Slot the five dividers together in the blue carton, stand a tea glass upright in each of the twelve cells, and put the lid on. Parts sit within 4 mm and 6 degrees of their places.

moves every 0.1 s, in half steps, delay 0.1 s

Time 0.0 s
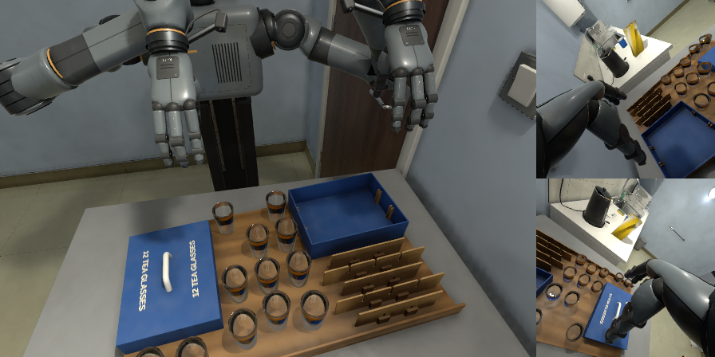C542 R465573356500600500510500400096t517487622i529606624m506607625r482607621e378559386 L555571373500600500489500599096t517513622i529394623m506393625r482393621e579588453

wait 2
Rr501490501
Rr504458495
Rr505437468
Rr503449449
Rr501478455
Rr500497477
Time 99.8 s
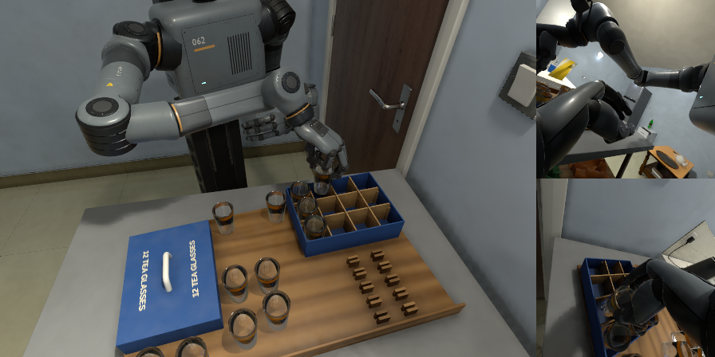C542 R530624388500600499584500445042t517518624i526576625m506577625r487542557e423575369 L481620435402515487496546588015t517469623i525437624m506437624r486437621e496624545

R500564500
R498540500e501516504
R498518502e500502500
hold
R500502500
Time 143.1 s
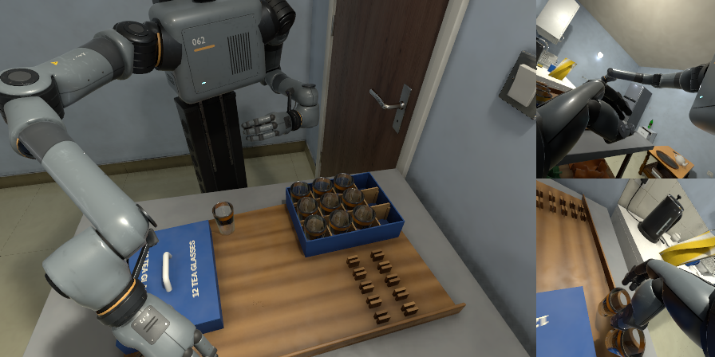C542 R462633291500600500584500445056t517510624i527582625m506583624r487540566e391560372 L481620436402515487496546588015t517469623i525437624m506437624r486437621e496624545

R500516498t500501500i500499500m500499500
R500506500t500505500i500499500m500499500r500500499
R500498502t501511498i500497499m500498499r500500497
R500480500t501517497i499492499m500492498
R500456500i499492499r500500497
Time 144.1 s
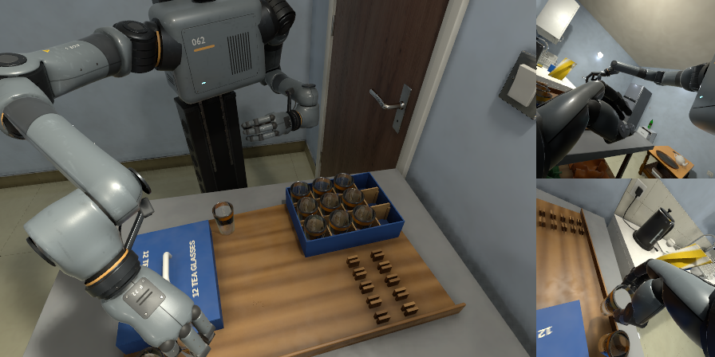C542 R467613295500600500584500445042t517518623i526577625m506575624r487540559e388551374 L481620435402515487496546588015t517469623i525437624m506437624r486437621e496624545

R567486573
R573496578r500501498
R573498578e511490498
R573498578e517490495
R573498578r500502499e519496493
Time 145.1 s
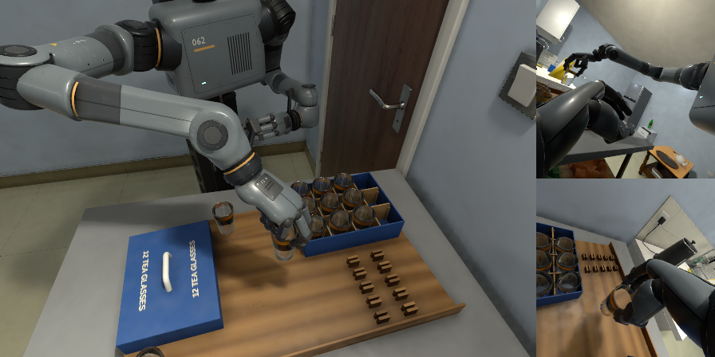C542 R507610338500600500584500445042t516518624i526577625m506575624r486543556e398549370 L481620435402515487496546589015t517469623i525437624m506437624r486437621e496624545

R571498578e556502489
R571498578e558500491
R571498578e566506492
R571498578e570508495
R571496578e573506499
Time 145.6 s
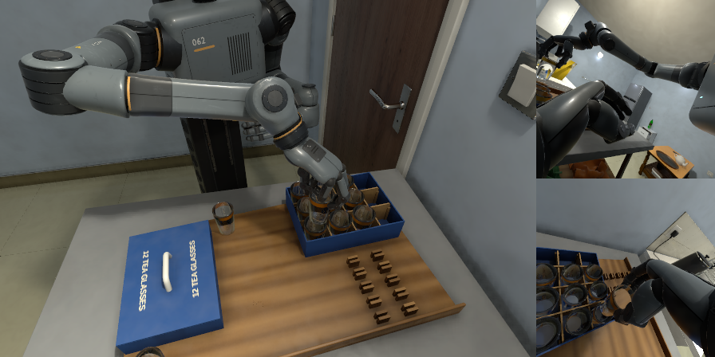C542 R527610359500600500584500445042t516518624i526577625m506575624r486543556e416551368 L481620435402515487496546589015t517469623i525437624m506437624r486437621e496624545

R571498578e574506504
R571498578e578506508
R573498578e583502515
R571500578e584502521
R569502578e583502527
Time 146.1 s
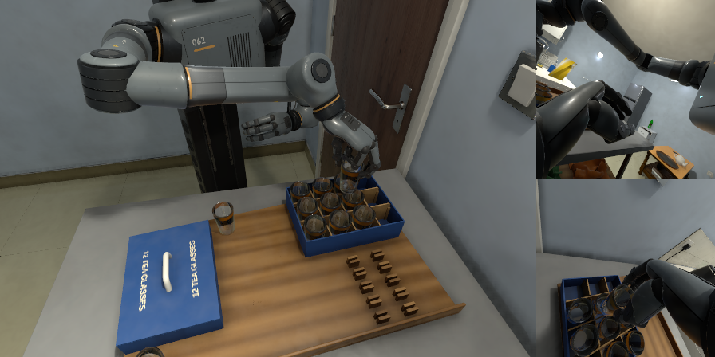C542 R547610381500600500584500445042t516518624i526577625m506575624r486543556e438552371 L481620435402515487496546589015t517469623i525437624m506437624r486437621e496625545

R565504573
R548514552
R530522531
R510516514
R502504502
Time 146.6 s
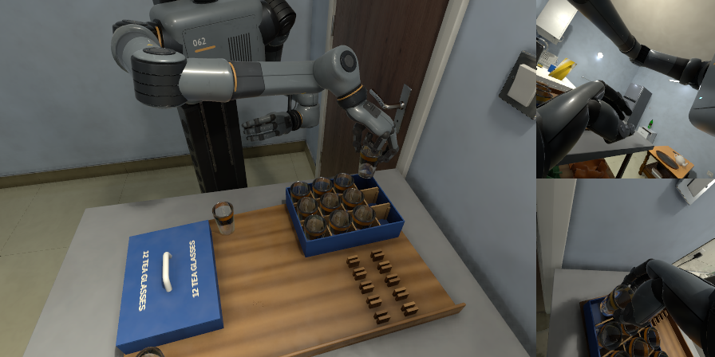C542 R559614393500600500584500445042t516518624i526577625m506576624r486543556e452554377 L481620435402515487496546588015t517469623i525437624m506437624r486437621e496625545

R498500500
hold
hold
hold
R498528500498500498500t503515497
R496558501
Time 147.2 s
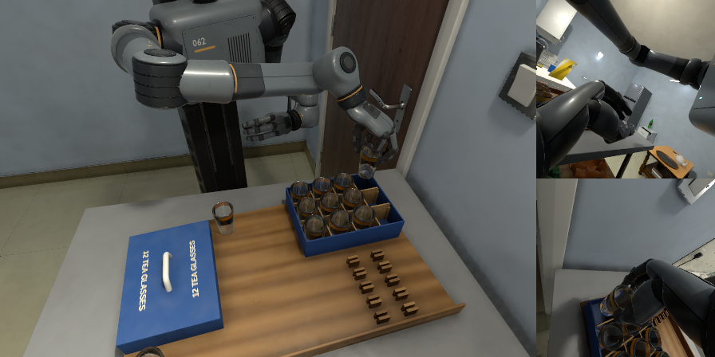C542 R559614393501600500584499445042t516518624i526577625m506576624r486543556e451556376 L481620435402515487496546588015t517469623i525437624m506437624r486437621e496625545

R496578501
R498580500e508540503
R500564502e505528505 Le500496500
R500538500
R500518502t500515497
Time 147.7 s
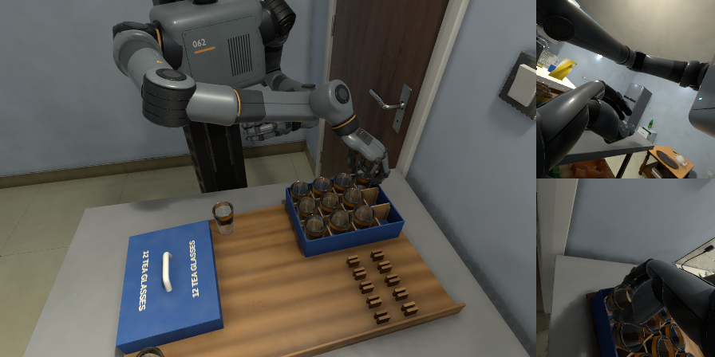C542 R558633393501600499584499445042t518518623i526577625m506575624r486543556e453565377 L481619435402515487496546589015t517469623i525437624m506437624r486437621e496624545

hold
hold
hold
hold
Rt501508499i500495499m500497499
Rt501500500i500501500m500499500
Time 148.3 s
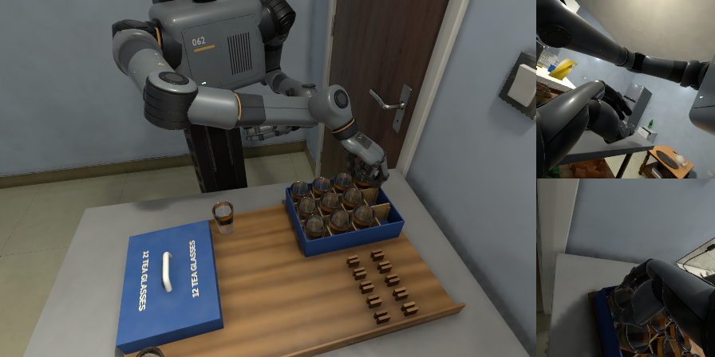C542 R558634393501600499584498445043t517517623i526578625m506576624r486543556e453565377 L481620435402515487496546588015t517469623i525437624m506437624r486437621e496624545

Rt500499500m500501500
Rt500499500i500502500m500502500
Rt500498500i500502500m500503500
Rt500498500i500503500m500503500
Rt500492500i501507500m500508500r500498504
Rr500497506
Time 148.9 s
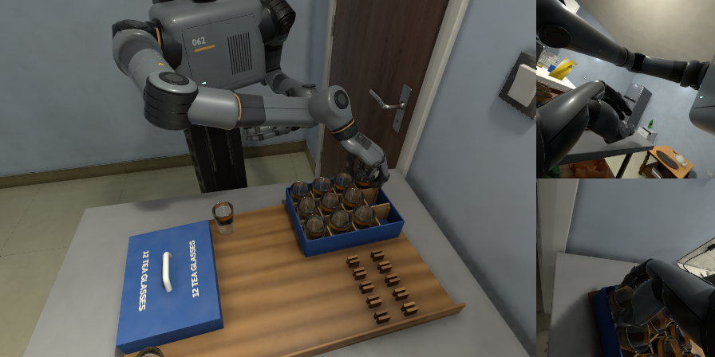C542 R558635393501600499584499445049t517514623i527581625m506579624r486543556e453566377 L481620435402515487496546588015t517469623i525437624m506437624r486437621e496624545

Rr500498507
Ri500501500m500502500r500499506
Rr500500504
Rr500500503
R498486500
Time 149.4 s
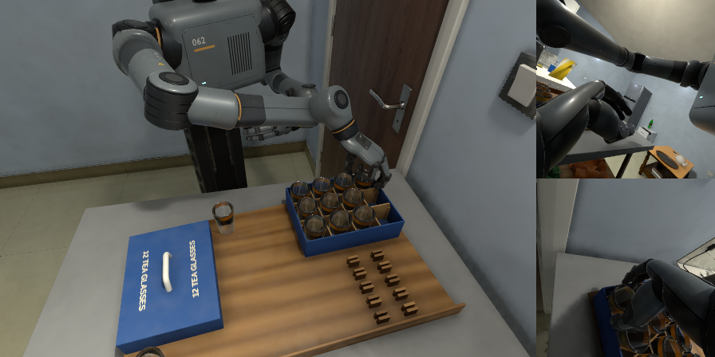C542 R558635393501600499584499445062t517508623i527586625m506586624r487540566e453566377 L481620435402515487496546589015t517469623i525437624m506437624r486437621e496624545

R498460498
R481452481
R452466456e446474471
R431482434e423476463
R422494427e414484468
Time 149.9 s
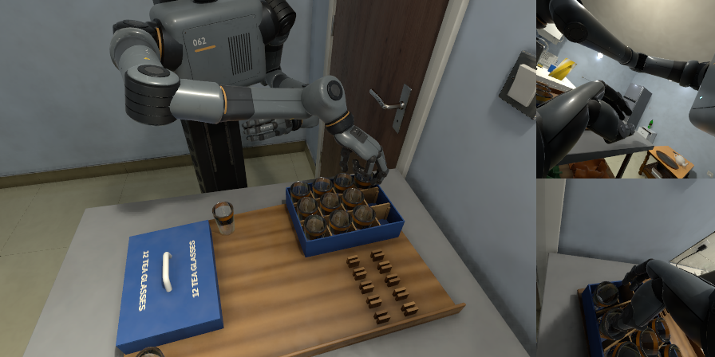C542 R549626385501600499584498445062t517508623i527586625m506586624r487540567e441560372 L481620436402515487496546588015t517469623i525437624m506437624r486437621e496625545

R422500427e413488474
R424502429e416492483
R426500428e419488489
R424500427e420486493 Le500500500
R424498427e421482500
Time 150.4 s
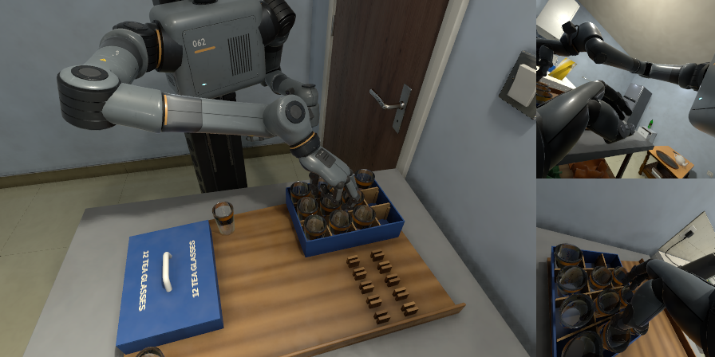C542 R527626364501600499584498445062t517508623i527586625m506586624r487540567e418556367 L481620435402515487496546588015t517469623i525437624m506437624r486437621e496625545

R424502427e426484505 Le500496500
R424502427e432488507
R424498427e431484511
R424502429e437486514
R424500429e447484516
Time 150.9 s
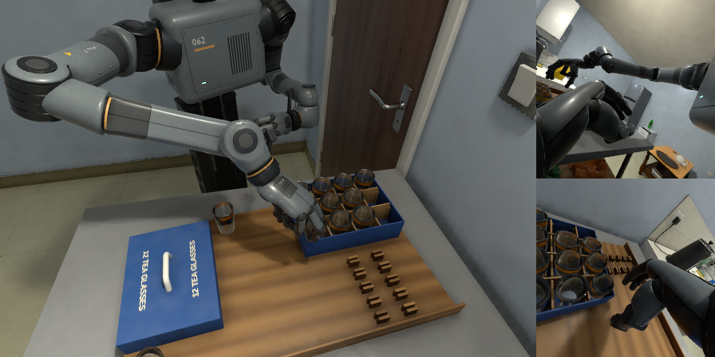C542 R506626345501600499584499446062t517508623i527586625m506586624r487540567e398552370 L481620435402515487496546589015t517469623i525437624m506437624r486437621e496624545

R424500427e453482517
R424500427
R424500427
R424500427
R424500427
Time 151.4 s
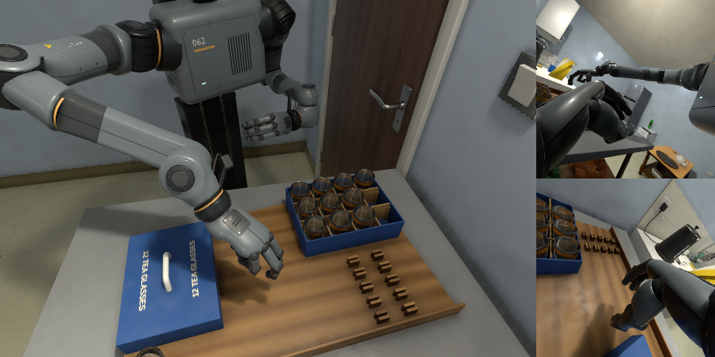C542 R484626325501600500584499446062t517508623i527586625m506586624r487540567e386549375 L481620435402515487496546588015t517469623i525437624m506437624r486437621e496625545

R424500427500500502500
R424500427
R424500427e493496503
R424500427
R424498427
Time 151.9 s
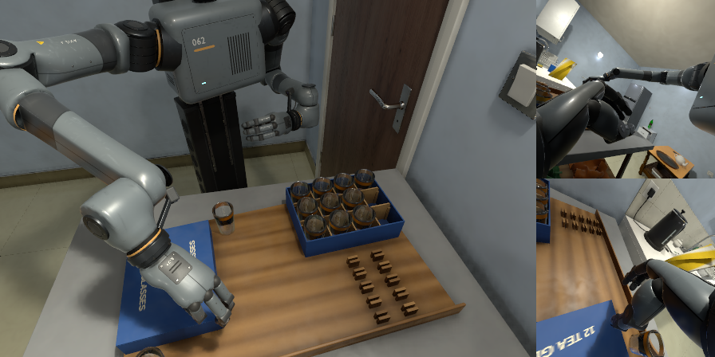C542 R465626306501600500584499446062t517508623i527586625m506586624r487540567e383548377 L481620435402515487496546589015t517469623i525437624m506437624r486437621e496624545

R424502427
R426504428
R438512442
R460520461
R479520478500500502500
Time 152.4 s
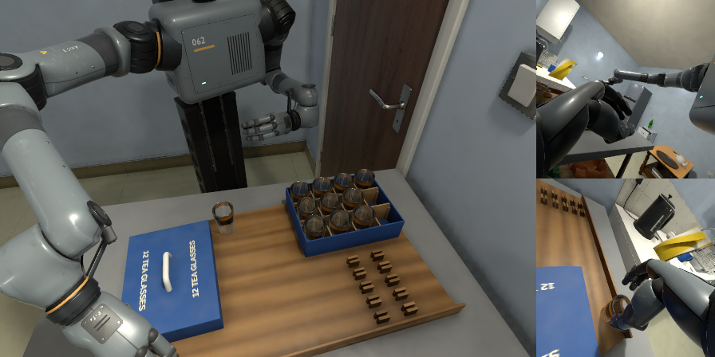C542 R446628289501600500584499446062t517508623i527586625m506586624r487540567e384553375 L481620435402515487496546589015t517469623i525437624m506437624r486437621e496624545

hold
hold
hold
hold
hold
R502516498t500506500i499495500m500494500
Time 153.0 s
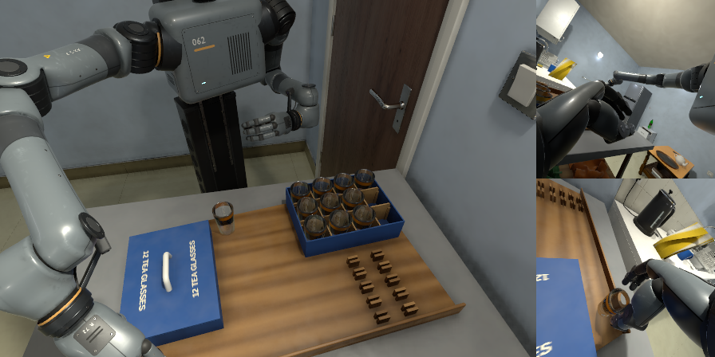C542 R444630287500600500584500446062t517508623i527586625m506586624r487540567e386555374 L481620435402515487496546588015t517469623i525437624m506437624r486437621e496624545

R504528499t500512500i499489500m500489500e511510494
R504526501t500512500i499488500m500488500e511504494
R502514500t500502500i500499500m500499500
R500506500t500506499i500500499m500500499r500500498
R500502500t501513498i500497499m500498499r500500497
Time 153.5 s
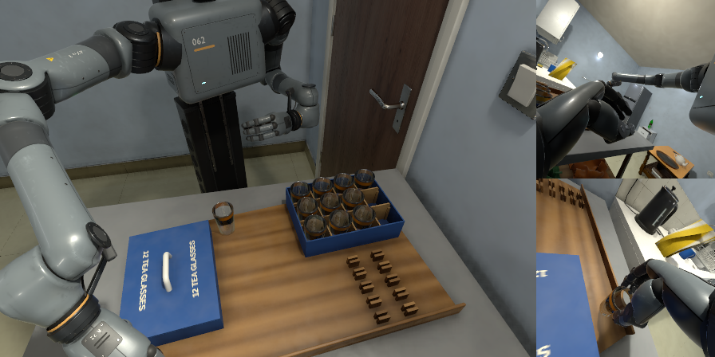C542 R445634287500600500584500446045t517515624i526577625m506576625r487540567e387556373 L481620435402515487496546589015t517469623i525437624m506437624r486437621e496624545

R500480500t501514498i500494499m500494499
R500454500t501514498i499491499m500492498r500500497
R500420500i499490499m500491498r500500497
R505400507t501514498r500500497
R528412525r500500497
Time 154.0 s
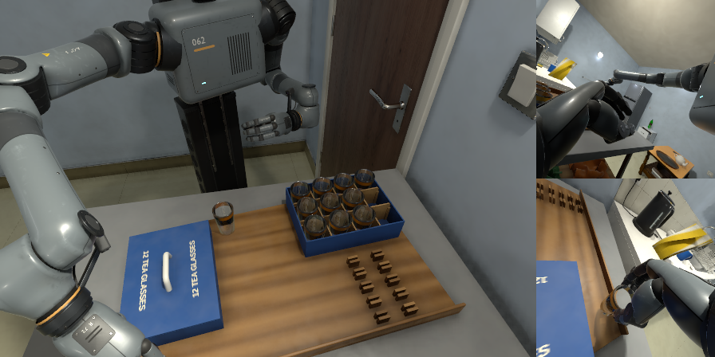C542 R445626287500600500584500446042t517518623i526577624m506576624r487540562e385553374 L481620435402515487496546589015t517469623i525437624m506437624r486437621e496624545

R556438545m500493499
R576468559t502516497r500501497e494472509
R585488566e504478503
R586496570e506484501
R586498570r500501499
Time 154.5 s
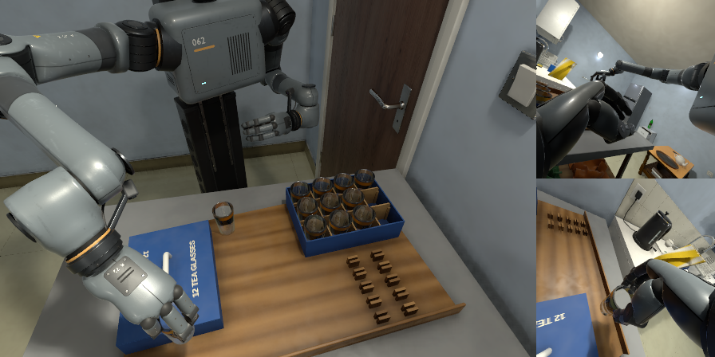C542 R463611301500600500584500445042t517518623i526577624m506576624r487541558e383544377 L481620435402515487496546589015t517469623i525437624m506437624r486437621e496624545

R586500570
R586500570
R586498568
R586498568e537494486
R586498570
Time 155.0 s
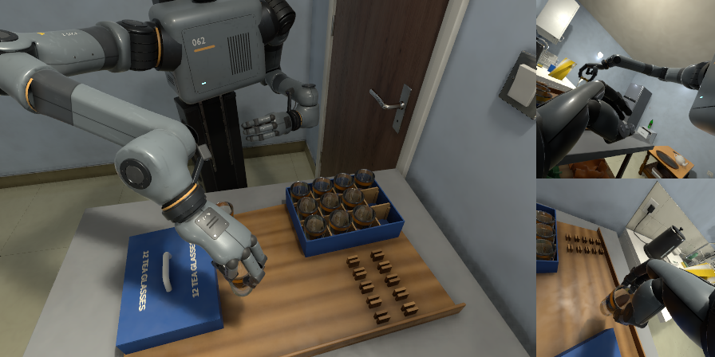C542 R487611320500600500584500445042t517518623i526577624m506576624r487542557e390543374 L481620435402515487496546589015t517469623i525437624m506437624r486437621e496624545

R586498570
R586498570
R586498568e561500485
R586498568
R586498568
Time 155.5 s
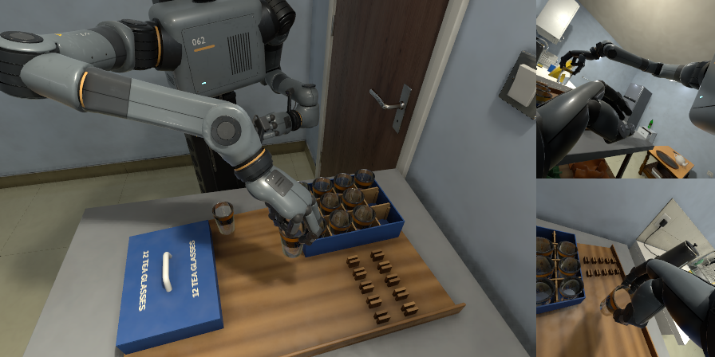C542 R509610337500600500584500445042t517518623i526577624m506576624r487542557e402543371 L481620435402515487496546589015t517469623i525437624m506437624r486437621e496624545

R586498570
R584498570e575502498
R584498568e581500503
R586498568e584504507
R586498570e585506513
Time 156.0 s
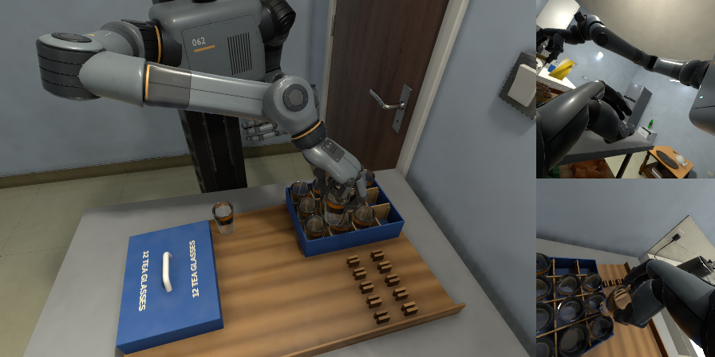C542 R536610358500600500584500445042t517518623i526577624m506576624r487542557e428545370 L481620435402515487496546589015t517469623i525437624m506437624r486437621e496624545

R584498570e586506520
R584500568e583508525
R579504565500500498500e584508532
R559514548
R536524528
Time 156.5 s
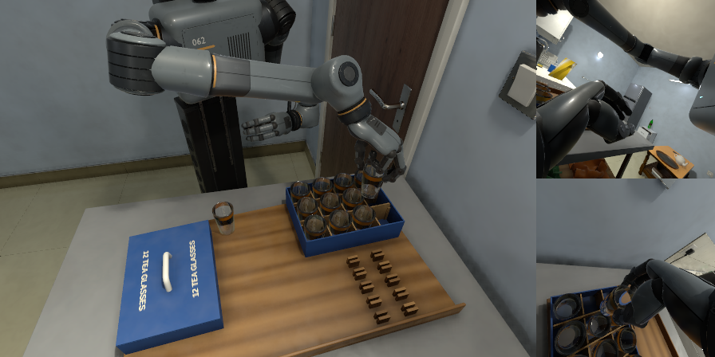C542 R559611376500600500584500445042t517518623i526577624m506576624r487542557e450547377 L481620435402515487496546588015t517469623i525437624m506437624r486437621e496625545

R514518512
hold
hold
hold
hold
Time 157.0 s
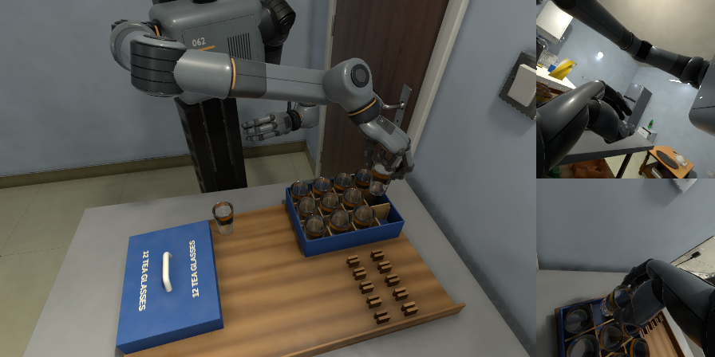C542 R562614378500600500584500445042t517518623i526577624m506576624r487542557e452549377 L481620435402515487496546589015t517469623i525437624m506437624r486437621e496625545

R498526500
R496556501498500500500
R496576501
R498580500e508542501
R500562500e508530501
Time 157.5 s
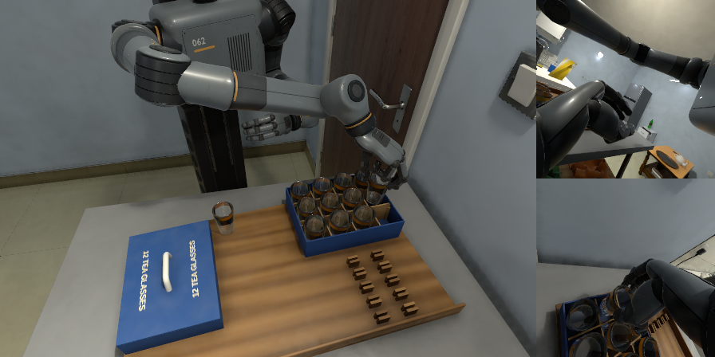C542 R561627379500600499584499445042t517518623i526577624m506576624r487542557e453557377 L481620435402515487496546589015t517469623i525437624m506437624r486437621e496625545

R500538500e506518501
R500518502
hold
hold
hold
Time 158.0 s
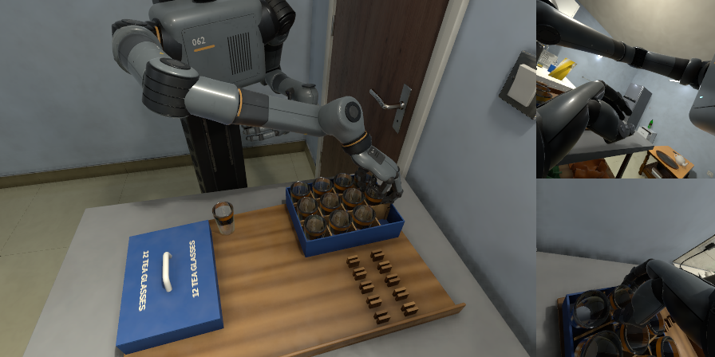C542 R561634379501600499584499445043t517517623i526578625m506576624r487542557e454560378 L481620436402515487496546588015t517469623i525437624m506437624r486437621e496624545

hold
Rt501508499i500496500m500496499
Rt499500500i500499500m500499500
Rt500499500i500501500m500501500
Rt500499500i500502500m500502500
Rt500499500i500502500m500503500
Rt500497500i500503500m500503500
Rt500491500i501508500m500508500r500499504
Rt500492500i501506500r500498506
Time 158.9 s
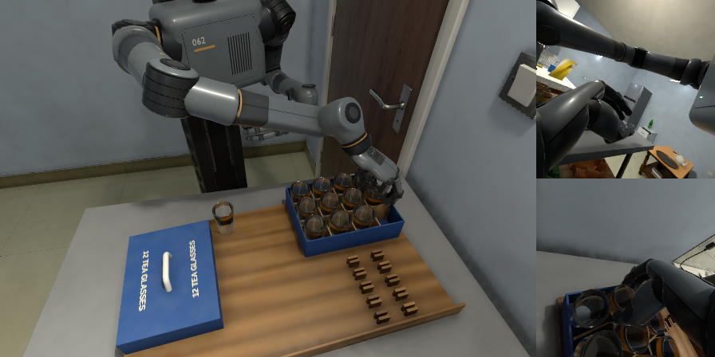C542 R561634379501600499584499445050t517514623i527581625m506580625r487542557e454560378 L481620435402515487496546589015t517469623i525437624m506437624r486437621e496624545

Rr500498506
Rr500499505
Rr500500504
hold
R498486500
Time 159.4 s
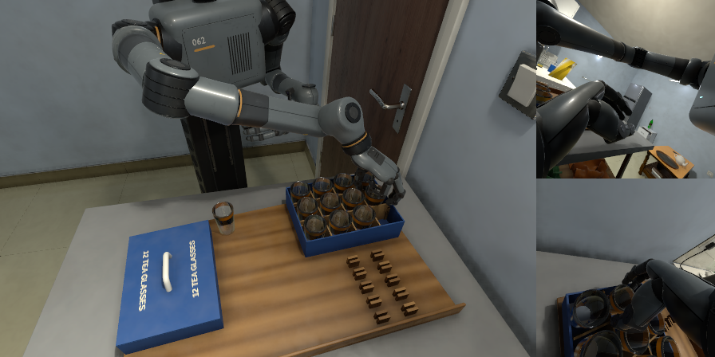C542 R561634379501600499584499445062t517507623i527586625m506586624r487540566e454560378 L481620435402515487496546589015t517469623i525437624m506437624r486437621e496624545

R496460499
R474452498500494500500
R436466494500482502500
R407484489500474502500e409470463
R395496487502472500500e398474468
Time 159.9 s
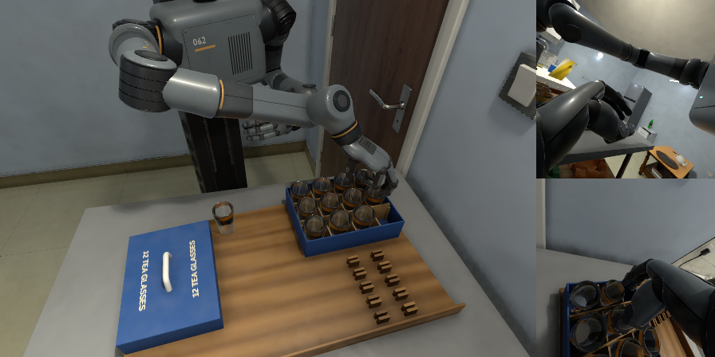C542 R549626377500600498590499455062t517507623i527586625m506586624r487540566e441553372 L481620436402515487495546588015t517469623i525437624m506437624r486437621e496624545

R395500487502472500500e393480475
R394502489502474502500e397478486
R396502490502472502500e397474496
R396502490502472502500e398472504
R394500489502472500500e403472513
